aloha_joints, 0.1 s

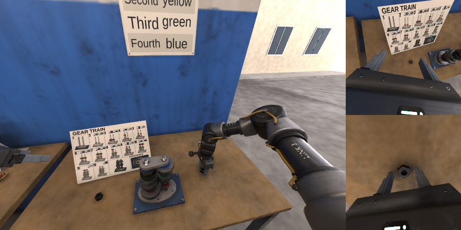R joints 94 30 -127 89 -55 4 -121, 545 -290 800, -1 0 -100, 100 0 -1, 54. L joints 138 76 -120 122 -61 3 -66, 515 409 1116, 59 -27 -77, -41 -91 0, 88. Torso joints 726. Base. Head -11 30. Camera 139 -18 1448, 85 -17 -50, -20 -98 0
[2.402, 1.326, -2.086, 2.126, -1.069, 0.055, -1.144, 0.80, 1.642, 0.528, -2.224, 1.559, -0.957, 0.074, -2.113, 0.50, 0.726, 0.000, 0.000, 0.000, -0.199, 0.522]

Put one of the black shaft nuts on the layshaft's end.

[2.402, 1.325, -2.086, 2.125, -1.069, 0.055, -1.144, 0.80, 1.631, 0.526, -2.218, 1.550, -0.957, 0.068, -2.118, 0.50, 0.726, 0.000, 0.000, 0.000, -0.199, 0.522]
